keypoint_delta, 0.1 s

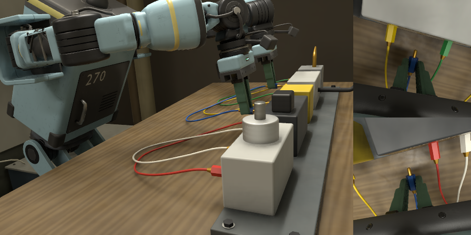R 140 196 724, 15 99 -8, -47 0 -88, 14. L 265 195 967, 15 99 -8, -43 -1 -90, 14. Base. Camera 263, -3 27 96, 100 9 0

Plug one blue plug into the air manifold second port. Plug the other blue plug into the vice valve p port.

R509507495494500488508500512 L508508494507500512496500487 B500500500
